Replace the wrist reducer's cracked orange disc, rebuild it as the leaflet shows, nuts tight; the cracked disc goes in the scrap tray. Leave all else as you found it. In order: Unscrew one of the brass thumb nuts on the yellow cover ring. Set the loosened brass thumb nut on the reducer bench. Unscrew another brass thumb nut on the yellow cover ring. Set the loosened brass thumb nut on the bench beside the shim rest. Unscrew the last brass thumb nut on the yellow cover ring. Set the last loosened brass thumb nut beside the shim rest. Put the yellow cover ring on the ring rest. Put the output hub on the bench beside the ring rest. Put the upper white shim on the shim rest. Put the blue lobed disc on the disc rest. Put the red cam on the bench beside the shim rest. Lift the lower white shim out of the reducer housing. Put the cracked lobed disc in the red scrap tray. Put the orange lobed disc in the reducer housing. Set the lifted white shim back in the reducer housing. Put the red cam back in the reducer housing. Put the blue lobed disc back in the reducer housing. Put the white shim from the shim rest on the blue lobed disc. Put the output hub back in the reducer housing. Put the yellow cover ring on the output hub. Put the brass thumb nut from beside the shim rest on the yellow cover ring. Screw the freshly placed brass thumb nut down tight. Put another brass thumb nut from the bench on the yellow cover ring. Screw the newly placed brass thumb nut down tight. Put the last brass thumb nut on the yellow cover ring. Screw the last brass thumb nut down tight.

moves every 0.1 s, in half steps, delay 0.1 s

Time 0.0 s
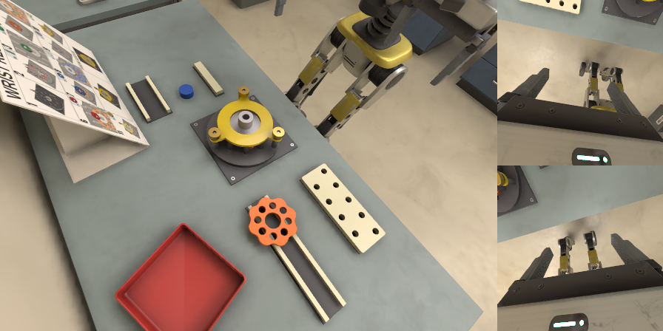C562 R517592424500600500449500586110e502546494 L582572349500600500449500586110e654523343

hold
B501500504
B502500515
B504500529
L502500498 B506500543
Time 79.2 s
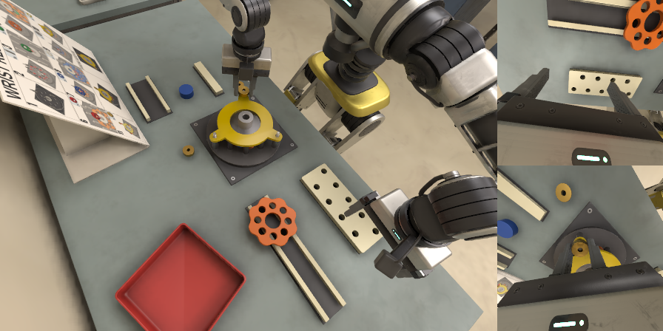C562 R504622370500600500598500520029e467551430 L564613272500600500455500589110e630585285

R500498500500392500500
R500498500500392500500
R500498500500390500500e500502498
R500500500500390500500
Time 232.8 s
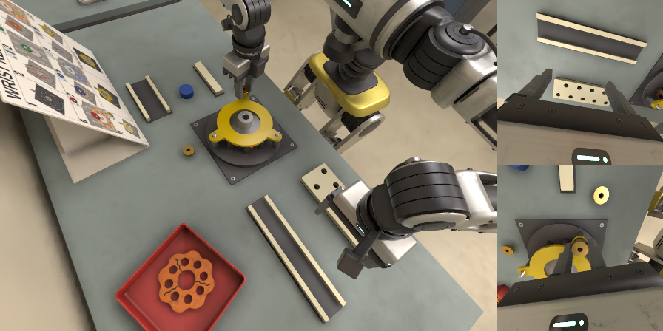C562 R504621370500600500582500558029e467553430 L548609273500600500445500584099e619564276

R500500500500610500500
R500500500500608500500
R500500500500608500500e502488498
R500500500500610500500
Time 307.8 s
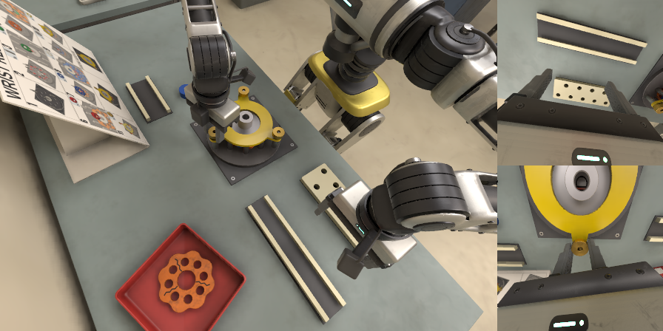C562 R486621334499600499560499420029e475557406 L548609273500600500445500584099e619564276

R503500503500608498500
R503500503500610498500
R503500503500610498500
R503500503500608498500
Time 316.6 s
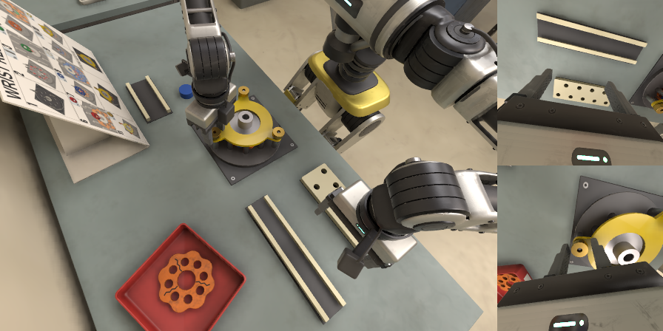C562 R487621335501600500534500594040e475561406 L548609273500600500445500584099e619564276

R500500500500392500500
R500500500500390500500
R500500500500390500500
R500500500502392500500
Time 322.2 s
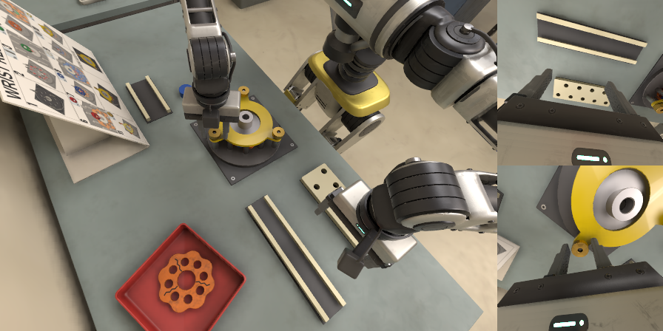C562 R487622335500600499598500518040e475560406 L548609273500600500445500584099e619564276

R500500500500392500500
R500500500500390500500
R500500500500390500500
R500500500500392500500
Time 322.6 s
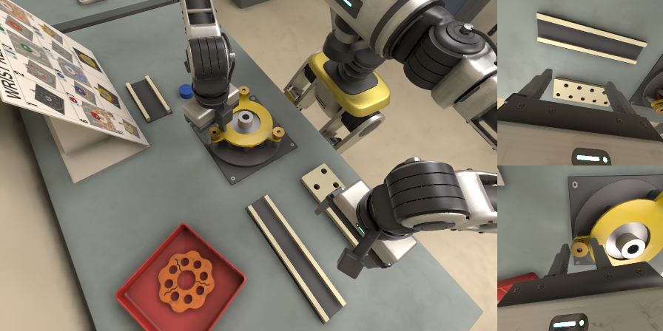C562 R487622335501600500553500585040e475562406 L548609273500600500445500584099e619564276

R500500500500392500500
R500500500500392500500
R500500500500392500500
R500500500500390500500
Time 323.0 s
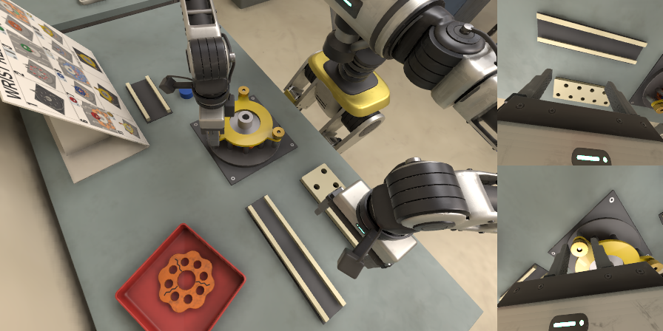C562 R487621335501600500473500596040e475562406 L548609273500600500445500584099e619564276

R500500500500390500500
R500500500500394500500
R500500500500404500500
R500500500500426500460
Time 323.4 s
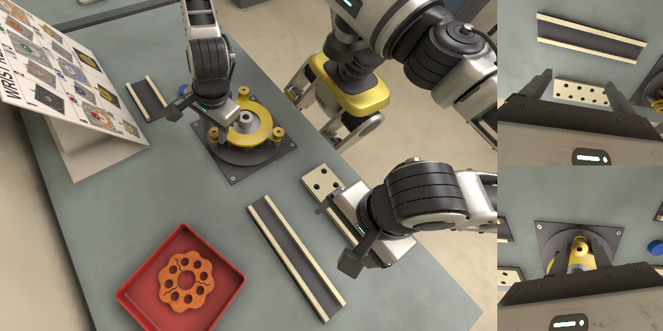C562 R487621335500600500411500546040e475563406 L548609273500600500445500584099e619564276

R500500500500486500500
R500500500500550502500
R500500500500588502500
R500500500500604500500e500492500
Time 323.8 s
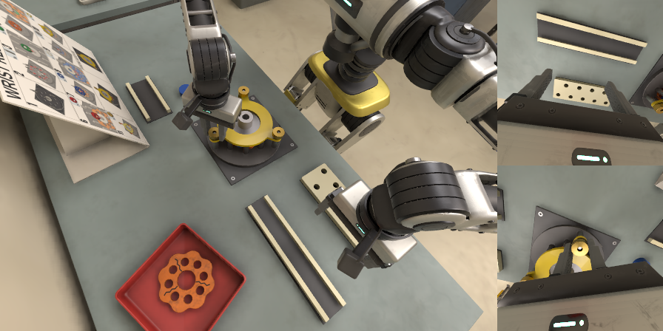C562 R487621335500600500414500551029e475563406 L548609273500600500445500584099e619564276

R500500500500608500500
R498500500500610500500
R498500502500610500500
R498500502500608500500
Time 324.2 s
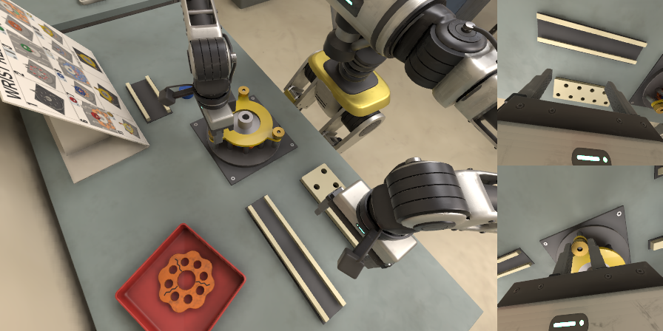C562 R487622335500600500479500598029e475562406 L548609273500600500445500584099e620563276

R498500502500608500500
R498500502500610500500
R498500502500610500500
R500500502500610500500
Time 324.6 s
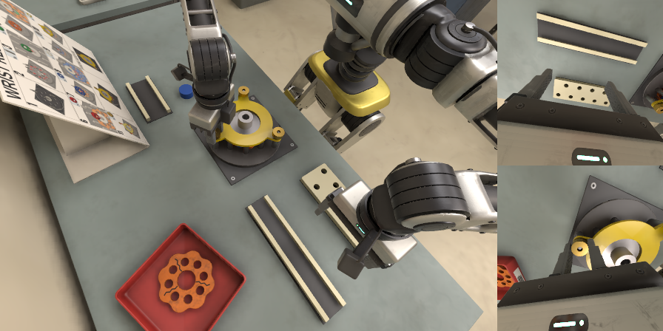C562 R487622334500600500558500581029e475561406 L548609273500600500445500584099e620563276

R499500504500610500500e500488502
R499500504500602500500
R499500504500562500500
R499500504500520500500
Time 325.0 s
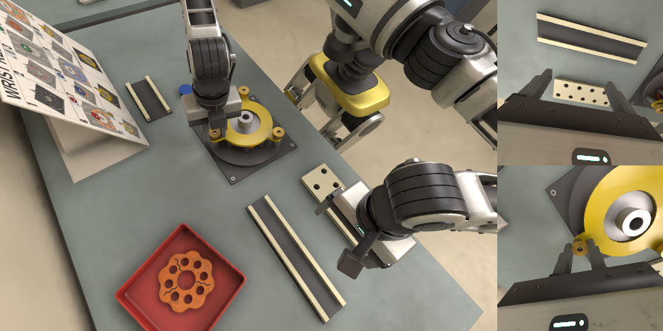C562 R487622334500600499598500518029e475560406 L548609273500600500445500584099e620564276

hold
hold
R499500504502534500500
R499500504502566500500
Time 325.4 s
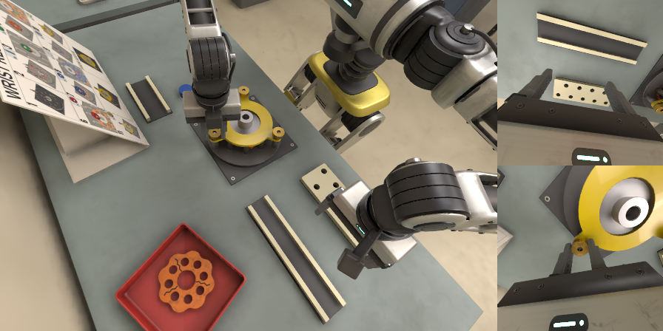C562 R487622334500600499599500511029e475560406 L548609273500600500445500584099e619564276

R501500504500576500500
R501500504500576500500
R501500504502576500500
R501500504502578498500
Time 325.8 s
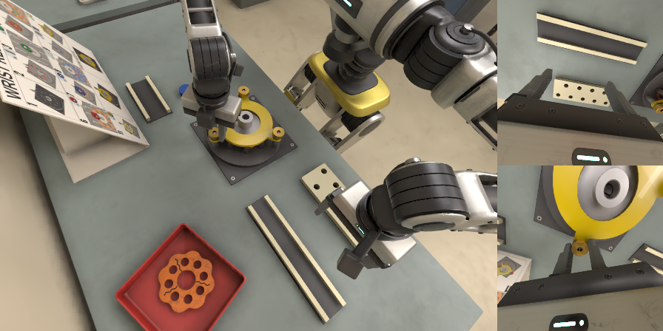C562 R486622334500600499589500455029e475559406 L548609273500600500445500584099e619564276

R501500504500578498500
R502500502500576500500
R500500502500578500500
R500500502500576500500
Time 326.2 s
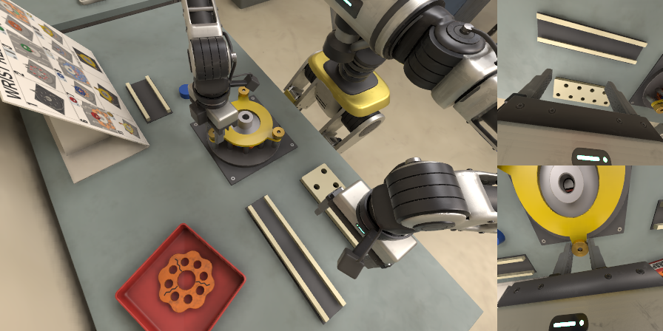C562 R487622335499600499549499413028e475558406 L548609273500600500445500584099e619564276

R500500502500556500500
R500500500500472500500
hold
hold
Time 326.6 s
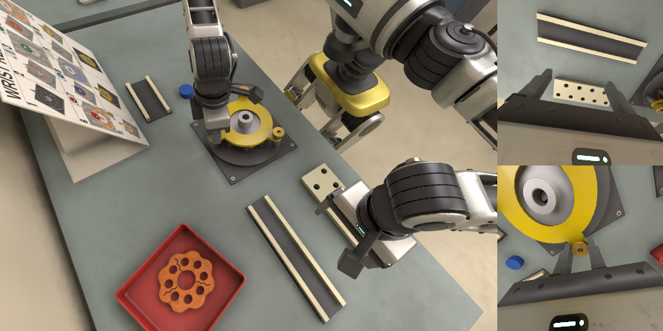C562 R487622335499600499539499408028e475558406 L548609273500600500445500584099e619564276

hold
hold
R500500500500526500500
R500500500500556500500
R500500500500570500500
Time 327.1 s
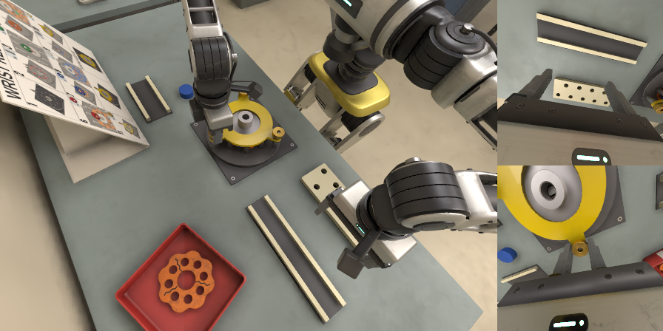C562 R487622335499600499528500404028e476558406 L548609273500600500445500584099e619564276

R500500500500568500515
R500500500500544500500
R500500500
hold
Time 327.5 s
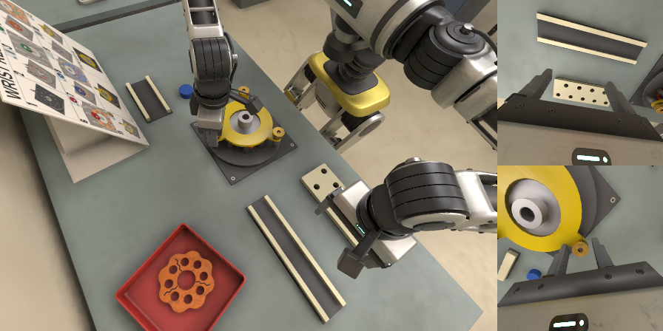C562 R487622335499600500490500400043e476557405 L548609273500600500445500584099e619564276

hold
hold
R500476500
R499450504
R497432520
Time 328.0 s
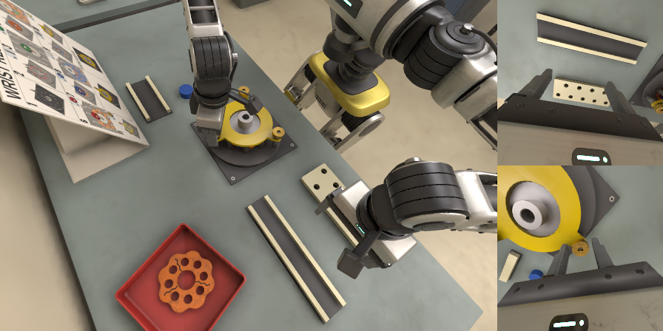C562 R487618335499600499490499401043e476554406 L548609273500600500445500584099e619564276

R495426540
R491438568
R490458590
R487470600
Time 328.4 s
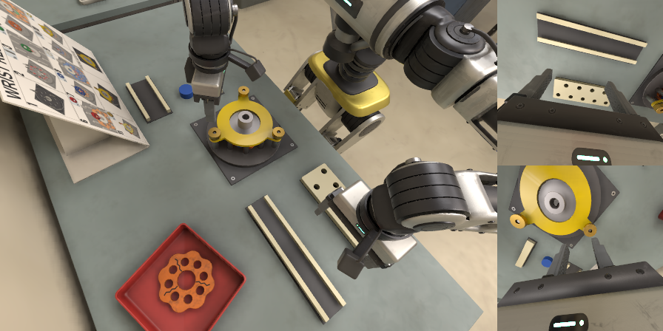C562 R485604346499600499490499400043e471547420 L548609273500600500445500584099e619564276

R487474600
R490478590
R491482574
R493488556
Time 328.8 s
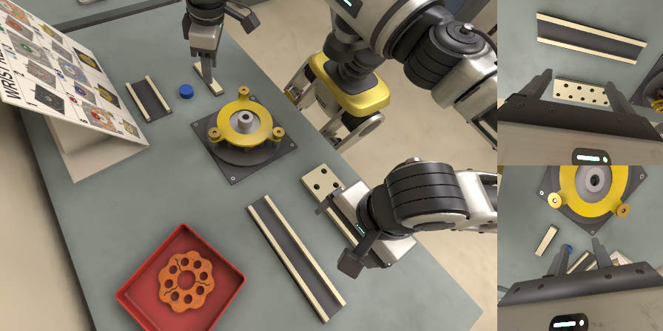C562 R483598367499600499490499401043e468545439 L548609273500600500445500584099e619564276

R495492538
R498496518
R499498504
hold
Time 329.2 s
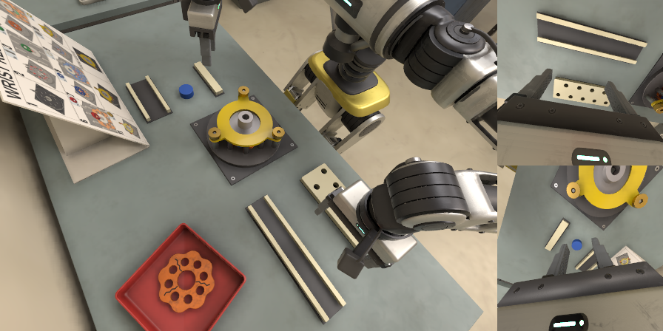C562 R482597374499600499490499400043e468544444 L548609273500600500445500584099e619564276

hold
hold
hold
hold
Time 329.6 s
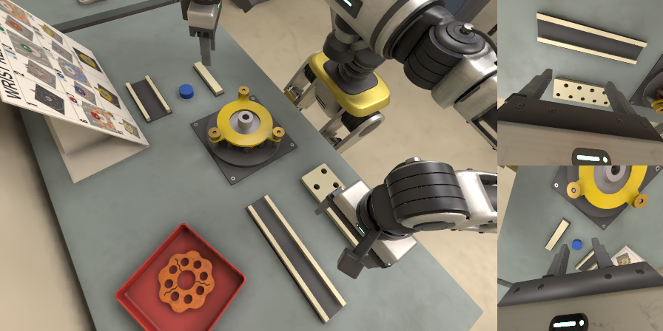C562 R482597373499600500490500400043e468544444 L548609273500600500445500584099e619564276

hold
hold
hold
hold
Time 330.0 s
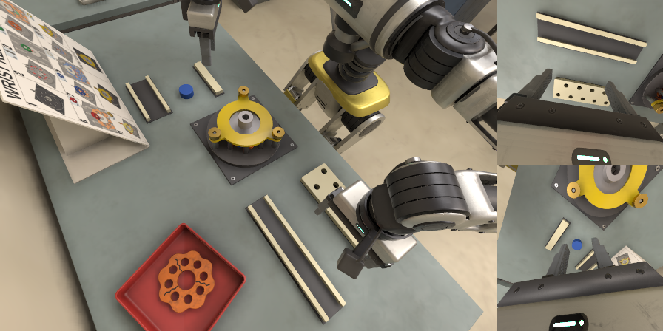C562 R482597373499600500490500400043e468544444 L548609273500600500445500584099e619564276

done
